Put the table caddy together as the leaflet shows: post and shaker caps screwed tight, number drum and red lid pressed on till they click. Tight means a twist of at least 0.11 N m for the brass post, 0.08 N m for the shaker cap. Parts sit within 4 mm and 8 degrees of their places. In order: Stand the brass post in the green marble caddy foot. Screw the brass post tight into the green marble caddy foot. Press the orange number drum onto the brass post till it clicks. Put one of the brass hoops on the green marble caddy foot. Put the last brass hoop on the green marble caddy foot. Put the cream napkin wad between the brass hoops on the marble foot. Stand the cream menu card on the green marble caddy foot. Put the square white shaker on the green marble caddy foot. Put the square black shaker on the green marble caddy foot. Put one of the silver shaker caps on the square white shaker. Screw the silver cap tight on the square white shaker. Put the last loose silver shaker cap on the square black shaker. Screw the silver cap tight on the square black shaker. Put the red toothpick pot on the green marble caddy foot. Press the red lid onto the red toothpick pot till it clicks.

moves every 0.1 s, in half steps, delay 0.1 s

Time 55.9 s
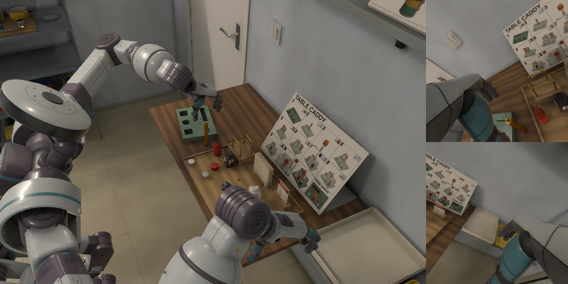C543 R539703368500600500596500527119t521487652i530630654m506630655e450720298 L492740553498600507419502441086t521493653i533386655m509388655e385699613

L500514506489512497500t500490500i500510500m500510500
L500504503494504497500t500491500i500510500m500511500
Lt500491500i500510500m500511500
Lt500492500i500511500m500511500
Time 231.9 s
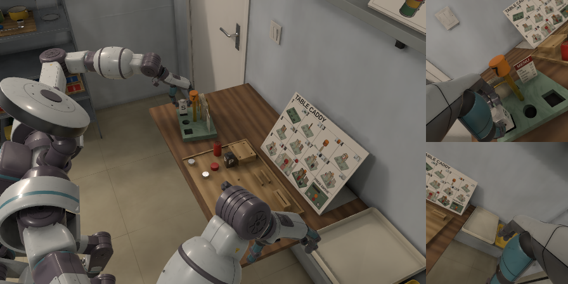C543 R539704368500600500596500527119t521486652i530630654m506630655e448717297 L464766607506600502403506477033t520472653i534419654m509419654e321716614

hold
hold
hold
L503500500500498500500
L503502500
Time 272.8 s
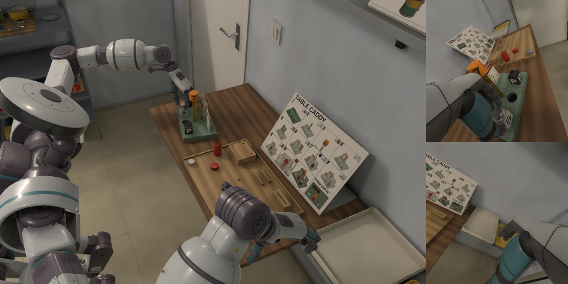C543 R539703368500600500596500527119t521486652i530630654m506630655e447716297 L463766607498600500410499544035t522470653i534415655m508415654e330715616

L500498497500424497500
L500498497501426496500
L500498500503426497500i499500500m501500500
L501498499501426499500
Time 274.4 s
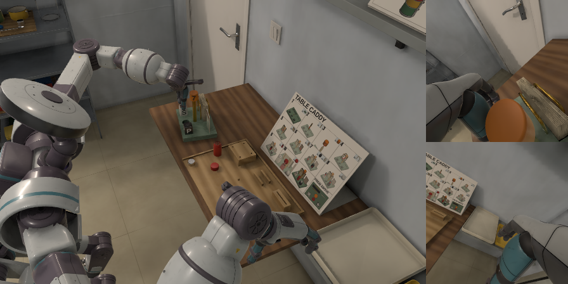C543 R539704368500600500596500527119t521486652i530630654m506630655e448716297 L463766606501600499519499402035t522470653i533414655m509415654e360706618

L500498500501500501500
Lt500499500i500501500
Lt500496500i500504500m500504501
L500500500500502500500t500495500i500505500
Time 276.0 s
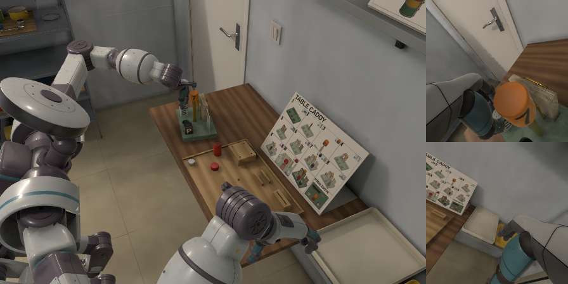C543 R539704368500600500596500527119t521486652i530630654m506630655e448717297 L464765606499600500475500403024t521464653i533420654m509421654e348709618

L497500500499594499500m500505498
L497500500497596497500
L499500501497592497500
L499500501497586497500
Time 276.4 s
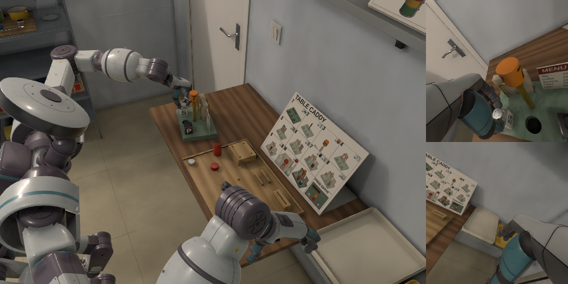C543 R539703368500600500596500527119t521486652i530630654m506630655e448717297 L463765606498600501419499441023t521464653i533420654m509421654e330715617

L500500500497578497500
L500500500497570497500
L500500503497564497500
L500502503497562497500
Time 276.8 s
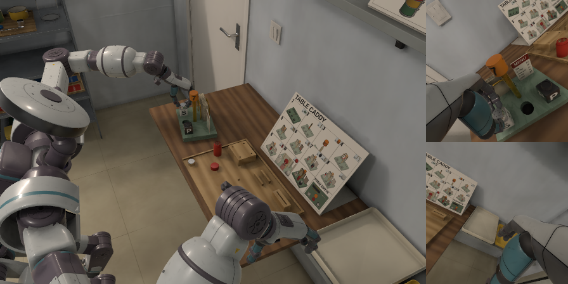C543 R539703368500600500596500527119t521486652i530630654m506630655e448717297 L463765606499600501400499491023t521464653i533420654m509421654e324716615

L500502503499562499500
L500502503497560500500
L501502501497560500500
L501502501497560500500
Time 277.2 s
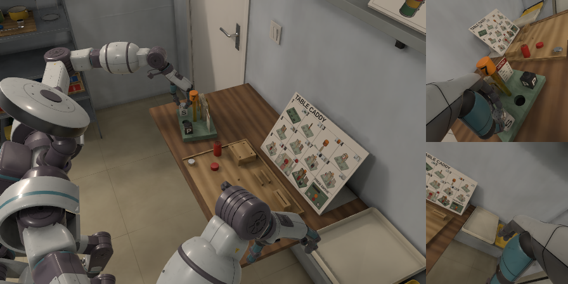C543 R539703368500600500596500527119t521486652i530630654m506630655e448717297 L463765606500600501407500536023t522464653i533420655m509422654e327715616

L500502500499562501500
Re501500499 L500502500499562501500e551480508
L500502500499562501500
L500502500500562503500
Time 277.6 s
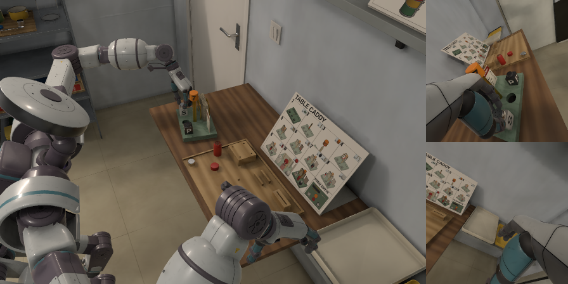C543 R539703368500600500596500527119t521486652i530630654m506630655e448717297 L463765607501600500432501573021t524462653i533421654m509423653e337712618

L500506500500562503500t498488496i500508498m500504499
Re499500499 L500506500500562503500e567480504
L500504500500552503500
L500500500500490500500t495488497
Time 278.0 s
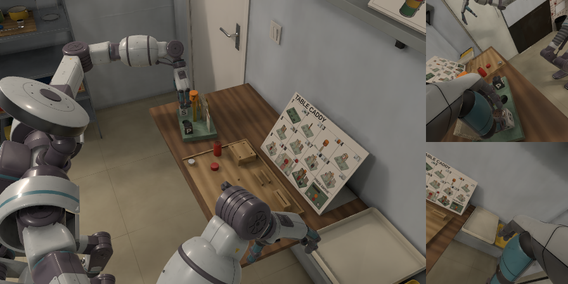C543 R539704368500600500596500527119t521486652i530630654m506630655e448717297 L463765607501600500469501595019t525462652i534422654m508423654e349709618

hold
Lt495490497i499504499
hold
hold
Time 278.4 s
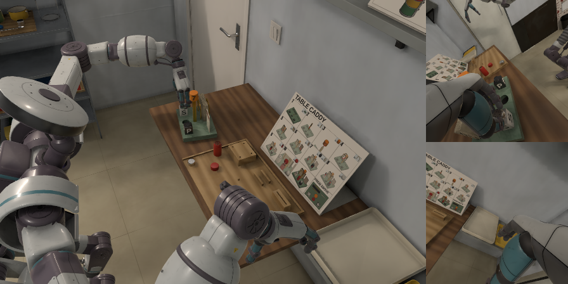C543 R539703368500600500596500527119t521486652i530630654m506630655e448717297 L463765607501600500457501590019t522461652i534423654m509421654e345710618

hold
L500502500
hold
hold
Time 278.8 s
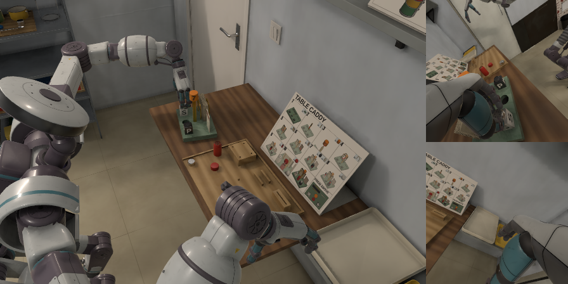C543 R539703368500600500596500527119t521486652i530630654m506630655e448717297 L463765606501600500456501590019t522461652i534423654m509422654e345710618

Lt498492498i499503499
L499502501500502500500t499497499i500501499m500502499
L500502503t500501500i500499500m500499500
L501500501500500500500
L501500501500498500500i500499500m500499500
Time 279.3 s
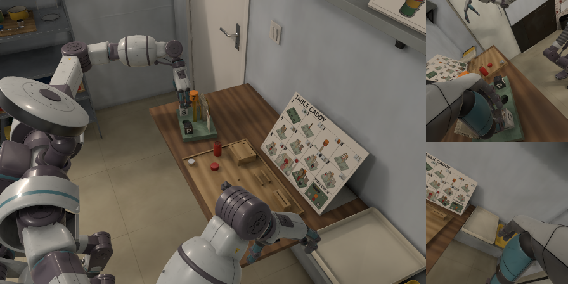C543 R539703368500600500596500527119t521486652i530630654m506630655e448717297 L463765607501600500457501590021t523463653i534422654m508421654e346710618

L499496499t499501500i500499500m500499500
L493486493t499502500i500498500m500497500
L484474482t499506500i500494500m500494500
L467476459
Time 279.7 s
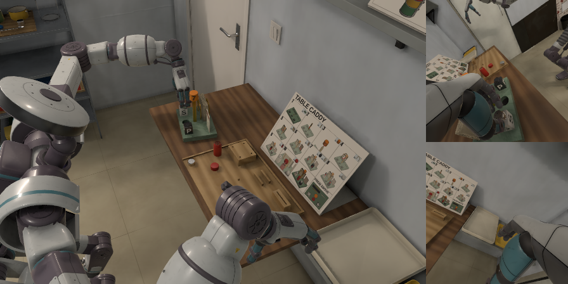C543 R539704368500600500596500527119t521486652i530630654m506630655e448717297 L462762605501600500456501590027t522465653i534419654m509417654e344710618

L454486438
L445496421i500498501
L442500410t500501501
L444500403499500501500
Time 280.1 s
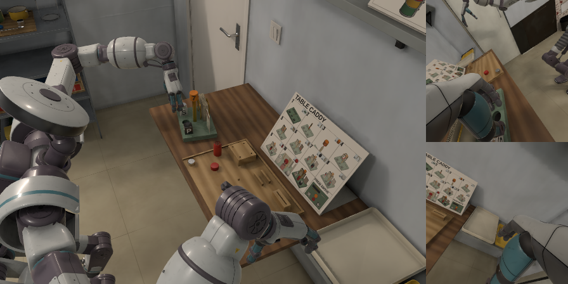C543 R539703368500600500596500527119t521486652i530630654m506630655e448717297 L451760589501600500456500590035t521469653i534415655m509414654e332713617

L451496399499498501500
L464494400499488501500
L476494407497476500500
L489496417497468500500
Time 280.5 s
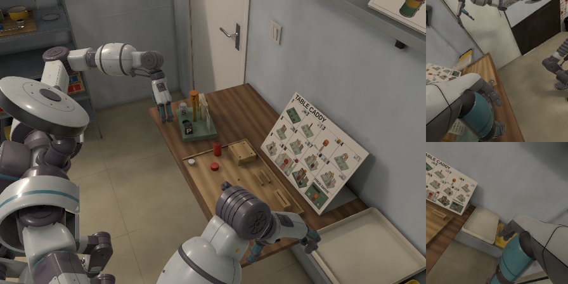C543 R539704368500600500596500527119t521486652i530630654m506630655e448717297 L442759568501600501448499586035t521470653i534415655m509414654e323715615

L501498425497464500500
L511502429497462500500
L518504431499460499500
L528500435499462499500
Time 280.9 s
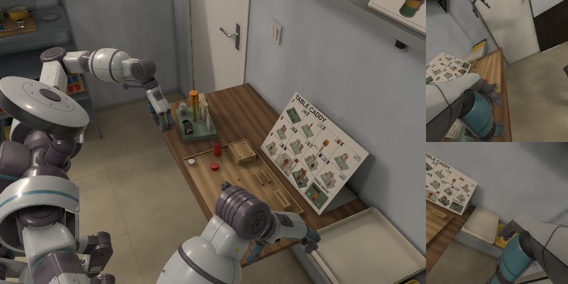C543 R539703368500600500596500527119t521486652i530630654m506630655e448717297 L444759552500600501427499568035t521470653i534415655m509414654e324715615

L536498437499462499500
L545498443499462499500
Re501500499 L550498449499462499500e574474511
L555498450499462499500
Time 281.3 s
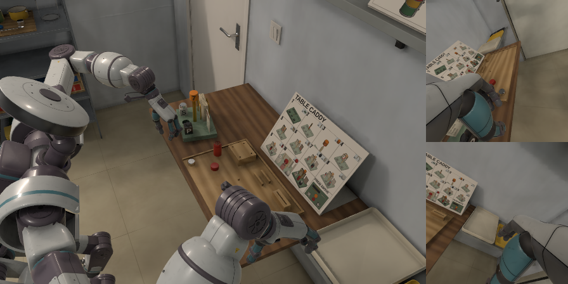C543 R539704368500600500596500527119t521486652i530630654m506630655e448717297 L452759540499600500411499546035t521470653i534415655m509414654e336712617

L560498447501458499500
L562500451501460499500
L560500461501462499500
L560500464501462499500
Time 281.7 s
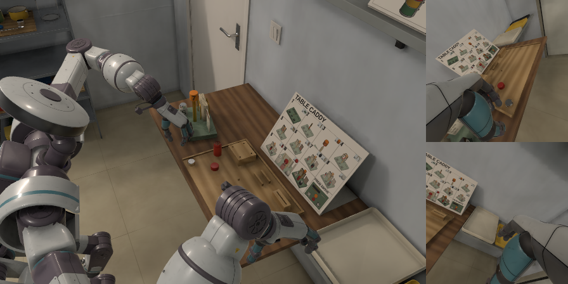C543 R539704368500600500596500527119t521486652i530630654m506630655e448717297 L465759530499600500402499518035t521470653i534415655m509414654e358704618

L560504464500464497500e607468485
L553514468500474497500
L541522476501486499500
L522518486
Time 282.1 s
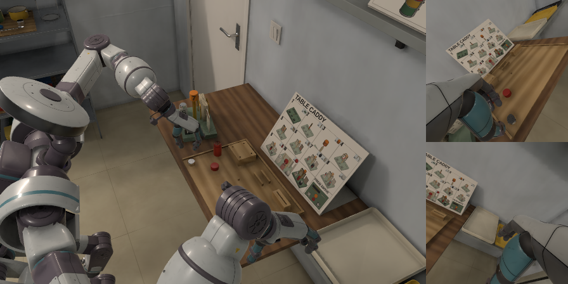C543 R539704368500600500596500527119t521486652i530630654m506630655e448717297 L476761523499600500400499498035t521470653i534415655m509414654e377700615

L507506496500498500500
L500500500
hold
L500504500t500501500i500499500m501499500
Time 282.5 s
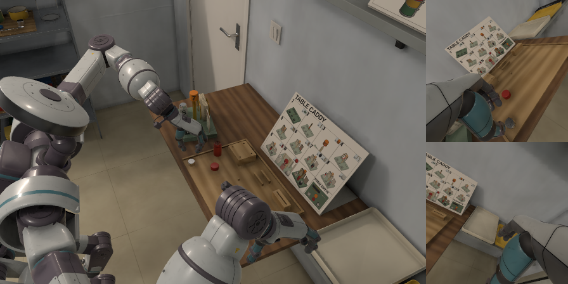C543 R539703368500600500596500527119t521486652i530630654m506630655e448717297 L476762523499600500400499497035t521470653i534415655m509414654e379700614

L499524499t500505500i500495500m501495500
L497546497501500499500t500506500i500494500m500494500
L497564500e506522500
L499572501e507526501
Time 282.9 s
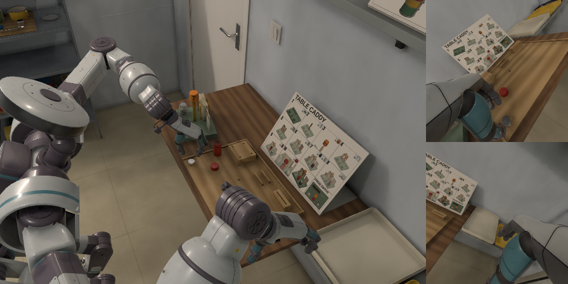C543 R539704368500600500596500527119t521486652i530630654m506630655e448717297 L476771523500600501400500498046t521475653i534409655m509409654e380703615

Re500502500 L499560501e504524501
L500544503e500520503
L500518503
hold
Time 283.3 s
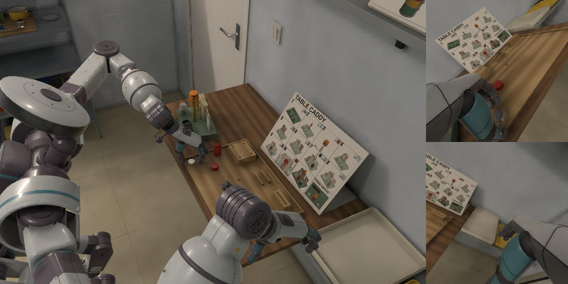C543 R539703368500600500596500527119t521486652i530630654m506630655e448717297 L476780523500600501400500497047t521476653i534409655m509408654e381707615

hold
hold
Lt500496500i500503500m500501500
Lt500492500i500506500m500504500
hold
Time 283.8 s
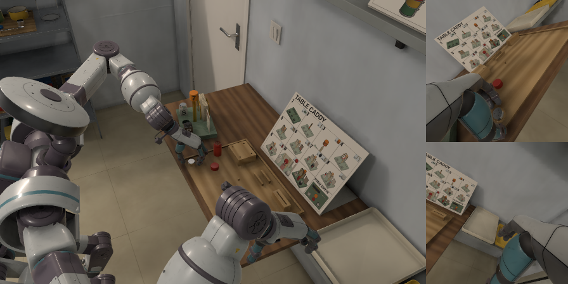C543 R539704368500600500596500527119t521486652i530630654m506630655e448717297 L476780523500600500400500498042t521472654i534411655m509409654e381707615

Lt500494500i500506500m500504500
Lt500495500i500506500m500504500
Lt500496500i500506500m500504500
Lt500496500i500506500m500504501
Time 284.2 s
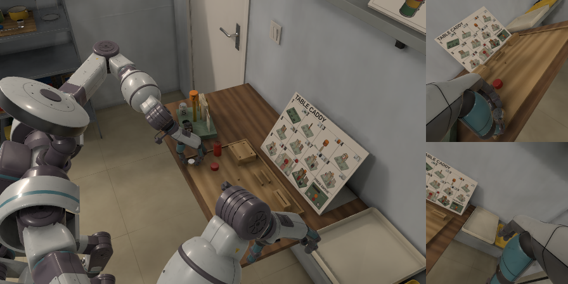C543 R539704368500600500596500527119t521486652i530630654m506630655e448717297 L476780523500600500400500497029t521465654i534418655m509415654e381707615

Lt500500499i499501500m500504501
Lm500505500
Lm500506499
Lm500506499
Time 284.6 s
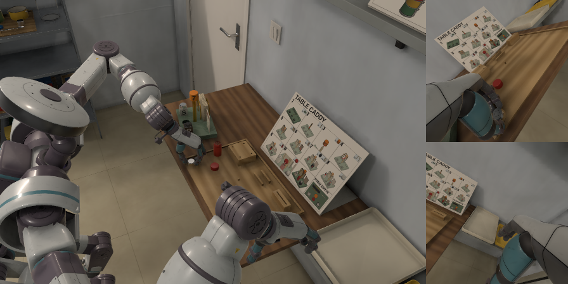C543 R539704368500600500596500527119t521486652i530630654m506630655e448717297 L476780523500600500400500497026t521466653i533419655m509421655e381707615

Lt500501501m500502500
Lt501495499i500504499m500501499
Lt501489497i500507498m500503498
Lt502485496i499508498m500505498
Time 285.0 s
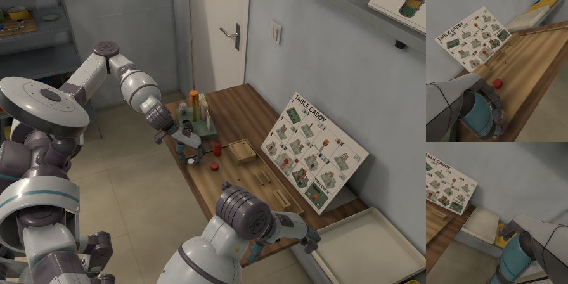C543 R539704368500600500596500527119t521486652i530630654m506630655e448717297 L476780523500600500400500497024t521465653i534420655m509422654e381707615

L500498500t501491498i499505499m500503499
L500484500
L500466500500496500500
L500452506500486500500
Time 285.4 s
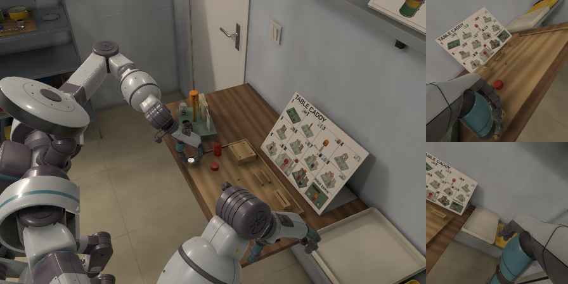C543 R539704368500600500596500527119t521486652i530630654m506630655e448717297 L476777523500600500400500496023t521465653i534420655m509422654e380706615

L500446511500474500500
L499448518500468500500i499506498e506472494
L497454525500464500500t501490498m500504499
L498458531501464501500t501488497i499507498m500505498
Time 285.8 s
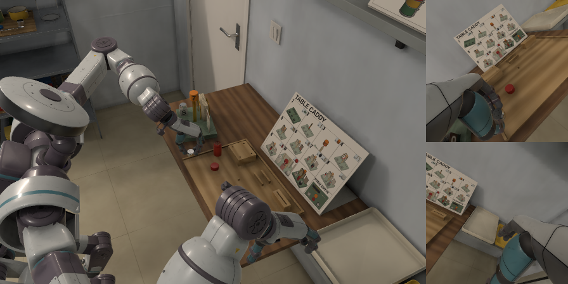C543 R539703368500600500596500527119t521486652i530630654m506630655e448717297 L476766527501600500403501474023t521465653i533421655m509422654e381701614

L498462534501464501500t501487497
L498468537501464501500
L498472540501464501500e503484497
L495474542501464501500e501482496
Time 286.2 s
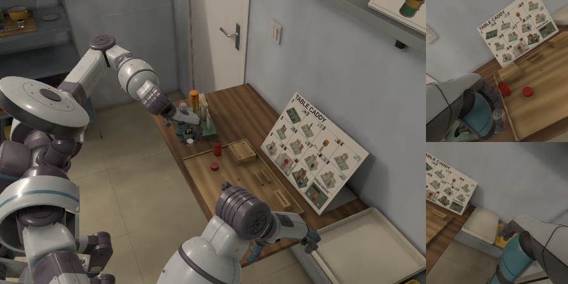C543 R539704368500600500596500527119t521486652i530630654m506630655e448717297 L475759535500600499414500450023t521465653i534421655m509423654e381698614

L493474544503462500500e499482499
L493476547503462500500
L493480547501464501500
L493482547501464501500
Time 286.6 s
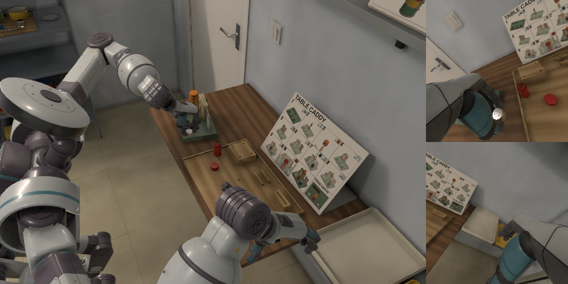C543 R539704368500600500596500527119t521486652i530630654m506630655e448717297 L473753545501600500431500428023t521465653i534421655m509423654e379696614

L492484548501464501500
L495486548501464501500
L498488551501462501500e503488497
L498492551501462501500
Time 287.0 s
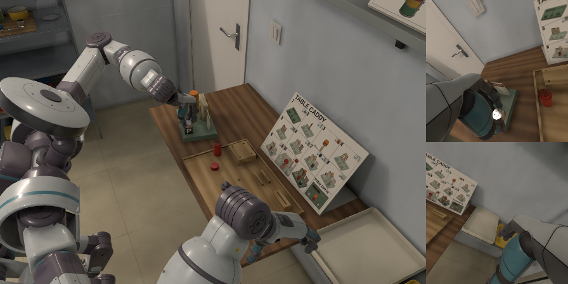C543 R539703368500600500596500527119t521486652i530630654m506630655e448717297 L472750555500600500453500412023t521465653i534421655m509423654e378695614

L496498550501464501500
L496508550501464501500
L496518550501464501500
L495530542501464501500
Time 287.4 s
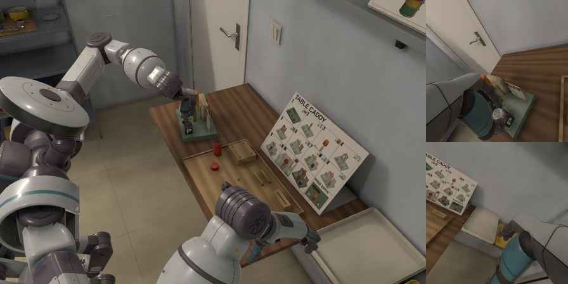C543 R539704368500600500596500527119t521486652i530630654m506630655e448717297 L471751566500600499478499402023t521465653i534421655m509423654e378696614

L493540533501466501500t501490498m500503499
L496544521503476500500t501488497m500504498e514510497
L497542511503486500500t501492498i499505499m500502499e511506497
L499524504
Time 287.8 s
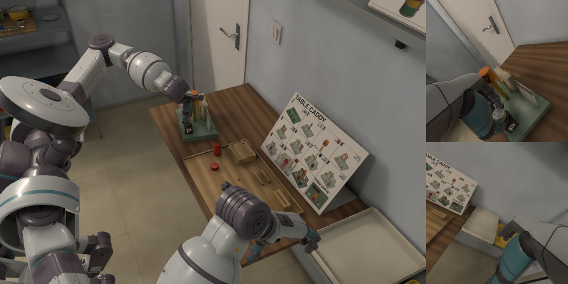C543 R539703368500600500596500527119t521486652i530630654m506630655e448717297 L470760571500600500497500400023t521465653i534421655m509422654e380699614

hold
L500500500500500500500
L499500499
hold
L503500500
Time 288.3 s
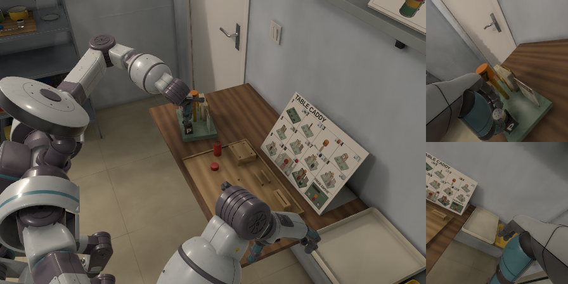C543 R539703368500600500596500527119t521486652i530630654m506630655e448717297 L470761571500600500497500400023t521465653i533421655m509422654e380699614

L503504500
L501508501
L501510501
L500510500
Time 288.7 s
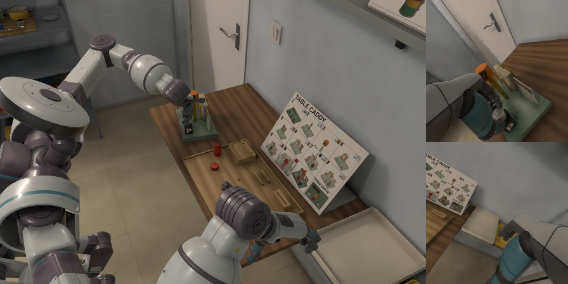C543 R539704368500600500596500527119t521486652i530630654m506630655e448717297 L471762571500600500497500400023t521465653i533421655m509422654e381700614

L501510499
L500508500
L500508500
hold
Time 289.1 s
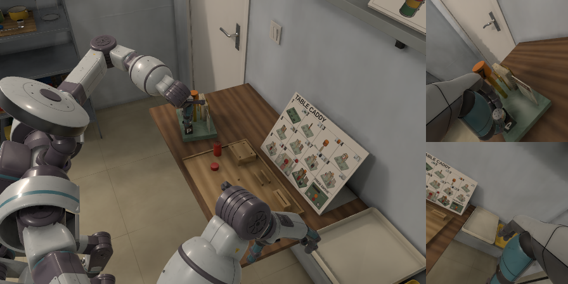C543 R539704368500600500596500527119t521486652i530630654m506630655e448717297 L471764571500600500497500400023t521465653i533421655m509422654e381701614

hold
Lt501490498m500503499
Lt501491498
Lt501490498i500506498
L500502500500510500500t501489497i499507498m499504499
L500502500500522500500t501490497i499506498m500503499
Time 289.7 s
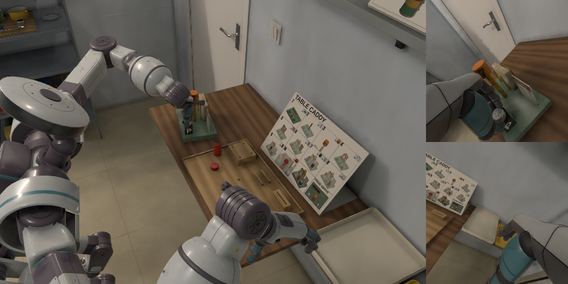C543 R539704368500600500596500527119t521486652i530630654m506630655e448717297 L471765571500600500497500400023t521465653i534421655m509422654e380701614

L500502500499540499500t501491498i499505499
L500502500499558499500t501490498i499506498e434510513
L499502501500578500500t501488497i499507498m500504499
L500502500499592499500t501487497
